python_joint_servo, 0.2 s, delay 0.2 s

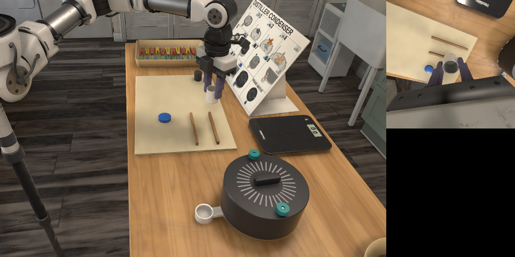R joints -66 101 86 101 79 92 112, 731 130 155, 1 0 -100, 55 -84 0, 34. Torso joints 688. Base. Camera 560 -615 632, 12 77 -63, 99 -12 5
arm.servo_j([-1.152, 1.755, 1.495, 1.756, 1.380, 1.608, 1.950])
arm.gripper.move(0.034)
torso.move(0.688)
base.move(0.000, 0.000, 0.000)

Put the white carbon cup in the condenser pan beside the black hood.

arm.servo_j([-1.004, 1.791, 1.473, 1.892, 1.330, 1.588, 1.648])
arm.gripper.move(0.000)
